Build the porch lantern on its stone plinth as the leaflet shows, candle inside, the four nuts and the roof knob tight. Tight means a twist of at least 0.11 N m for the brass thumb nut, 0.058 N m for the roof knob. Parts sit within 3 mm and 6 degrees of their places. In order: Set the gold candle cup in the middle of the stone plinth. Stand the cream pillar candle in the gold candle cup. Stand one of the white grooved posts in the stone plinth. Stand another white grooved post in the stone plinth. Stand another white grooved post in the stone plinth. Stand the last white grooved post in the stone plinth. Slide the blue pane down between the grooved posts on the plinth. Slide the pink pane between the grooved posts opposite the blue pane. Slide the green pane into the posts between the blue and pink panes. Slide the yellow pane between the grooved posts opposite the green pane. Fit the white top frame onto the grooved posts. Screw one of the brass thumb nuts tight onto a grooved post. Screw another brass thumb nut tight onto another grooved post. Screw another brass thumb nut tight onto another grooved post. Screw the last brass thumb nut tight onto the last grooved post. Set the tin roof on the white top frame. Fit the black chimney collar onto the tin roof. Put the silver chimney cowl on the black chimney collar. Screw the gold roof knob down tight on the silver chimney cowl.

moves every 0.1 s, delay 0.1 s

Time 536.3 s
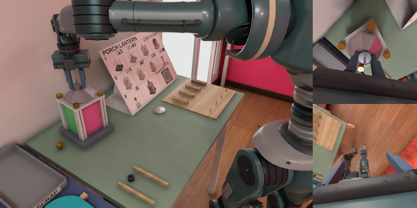C534 R646552476500600500599500515110e711530459 L432605432500600500600500509031e471530371

L500501500
L500501500
hold
hold
L500501499500500500500
hold
L500502499
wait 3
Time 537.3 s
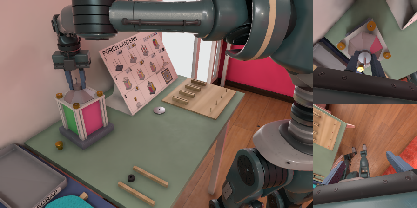C534 R646552476500600500599500515110e711530459 L432605432500600500600500509031e471530371

L499501499
L499500499
L499500499500500500515
hold
hold
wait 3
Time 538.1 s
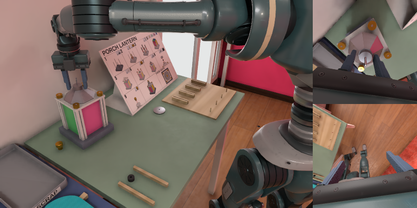C534 R646552476500600500599500515110e711530459 L432605432500600500600500509046e471530371

L500497501
L500493501
L500490500
L500488499
L501487499
L501488499500501500500
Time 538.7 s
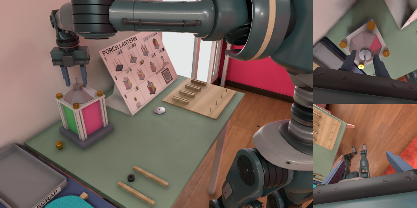C534 R646552476500600500599500515110e711530459 L432601432500600500600500509046e471529370

L501488498
L503488495500501500500
L509489486500503500500
L514490478500504500500e508483477
L514491478500504500500
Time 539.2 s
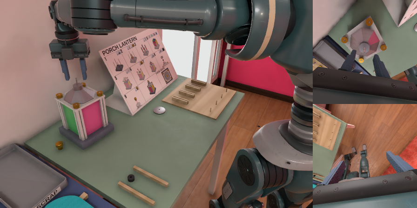C534 R645552476500600500599500515110e711530459 L434595429500600500600500506046e472524366

L511493483500503499500
L506497491500502499500
hold
hold
hold
